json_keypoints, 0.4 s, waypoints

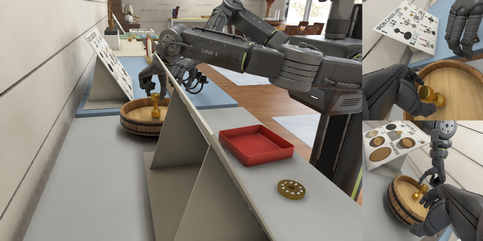R 549 -90 107, 27 21 -94, 74 58 34, 44, tips 13 11 105, 18 67 106, 4 67 105, -11 68 102, -23 70 92. L 658 -6 112, 0 0 -100, -58 81 -1, 29, tips 13 -11 105, 12 -67 105, 6 -37 62, -8 -34 56, -18 -32 50. Base. Camera 758 753 366, -22 -89 -41, -97 23 1
{"right": {"points": [516.9, -114.5, 220.1, 525.3, -108.1, 96.4, 572.5, -71.1, 117.9], "thumb": [12.5, 10.9, 104.9], "index": [18.0, 67.3, 105.7], "middle": [3.7, 67.1, 105.4], "ring": [-10.5, 67.6, 102.3], "little": [-23.0, 70.0, 91.8]}, "left": {"points": [657.2, -5.8, 232.0, 643.2, 13.4, 111.8, 671.8, -26.2, 112.1], "thumb": [13.0, -10.6, 104.6], "index": [12.4, -67.3, 105.3], "middle": [5.6, -36.8, 62.0], "ring": [-8.2, -33.8, 55.6], "little": [-17.7, -32.3, 50.3]}, "base": [0.0, 0.0, 0.000]}

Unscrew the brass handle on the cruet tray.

{"right": {"points": [516.8, -114.4, 220.2, 525.1, -108.1, 96.5, 572.5, -71.0, 118.1], "thumb": [11.9, 11.0, 104.5], "index": [18.0, 67.7, 105.2], "middle": [3.7, 67.7, 105.1], "ring": [-10.5, 67.1, 102.3], "little": [-23.0, 69.9, 91.8]}, "left": {"points": [656.9, -5.4, 232.2, 645.3, 10.9, 112.0, 669.5, -23.3, 112.3], "thumb": [12.0, -15.6, 104.6], "index": [12.4, -62.3, 105.3], "middle": [5.6, -36.8, 62.2], "ring": [-8.3, -33.8, 55.8], "little": [-17.5, -32.3, 50.5]}, "base": [-0.1, -0.1, 0.000]}
